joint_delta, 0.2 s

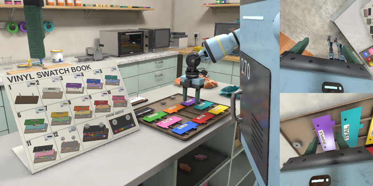R joints 97 107 -120 102 -97 61 -59, 197 -618 24, 0 0 -100, -84 55 0, 58. L joints -27 143 38 92 132 -82 31, 451 301 385, 0 0 -100, 0 -100 0, 110. Torso joints 519. Base. Camera 230 571 434, 18 -94 -30, -98 -19 0

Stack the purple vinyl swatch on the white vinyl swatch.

R500499500499500500500462 B500500500
